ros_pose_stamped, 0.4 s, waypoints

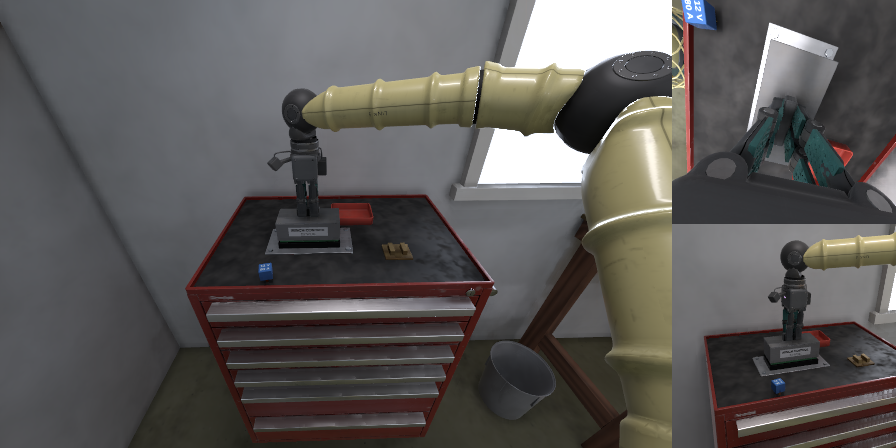R 716 79 105, 0 0 -100, 100 4 0, 13. Camera 140 0 416, 85 1 -53, 1 -100 0
pose: {position: {x: 0.7163, y: 0.0786, z: 0.1052}, orientation: {x: -0.693, y: -0.721, z: 0.000, w: 0.003}}
gripper: {position: 0.0134}

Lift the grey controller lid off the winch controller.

pose: {position: {x: 0.7158, y: 0.0792, z: 0.1502}, orientation: {x: -0.693, y: -0.721, z: 0.000, w: 0.002}}
gripper: {position: 0.0000}
